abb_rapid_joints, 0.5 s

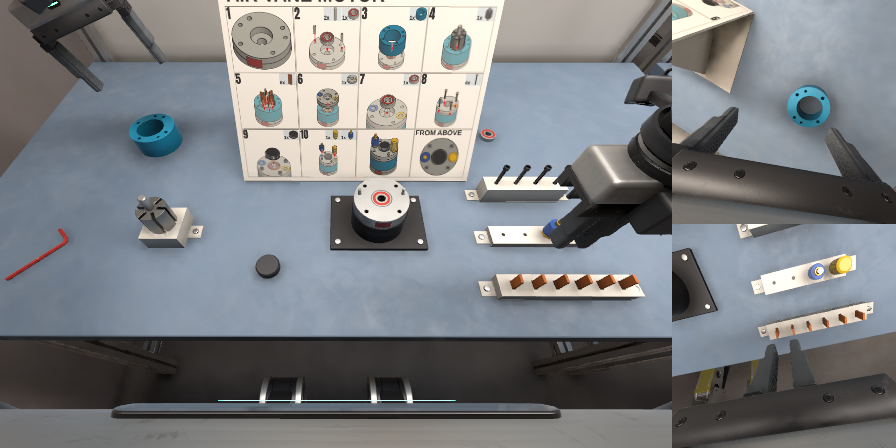R joints 102 80 -99 139 -87 91 59, 286 -276 136, 0 -1 -100, 0 -100 1, 17. L joints 93 40 -89 43 -76 89 -163, 592 347 161, 6 -26 -96, -22 94 -27, 110. Torso joints 378. Base. Head 0 57. Camera 110 0 437, 54 0 -84, 0 -100 0
T_ROB_R: MoveAbsJ [101.6,79.8,-98.8,139.0,-86.8,90.6,59.0], vmax, fine, tool0;
T_ROB_R: g_MoveTo 16.7;
T_ROB_L: MoveAbsJ [93.0,40.0,-89.1,43.4,-75.6,89.0,-162.7], vmax, fine, tool0;
T_ROB_L: g_MoveTo 110.0;
Set_torso [378.0];
Set_base [0.0,0.0,0.0];
Set_head [0.0,57.3];

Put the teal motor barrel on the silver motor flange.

T_ROB_L: MoveAbsJ [89.5,39.6,-85.3,39.0,-70.3,87.1,-166.7], vmax, fine, tool0;
Set_base [0.1,0.1,0.0];
Set_head [0.0,57.2];
